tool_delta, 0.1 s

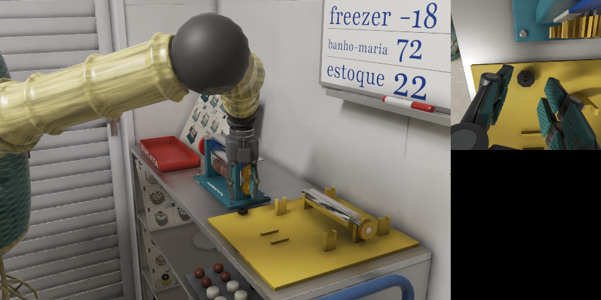R 37 463 1106, 1 100 0, 99 -1 10, 44. Base. Camera 546, -1 30 95, 100 2 0

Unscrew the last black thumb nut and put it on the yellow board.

R503501450500500500500 B500500500
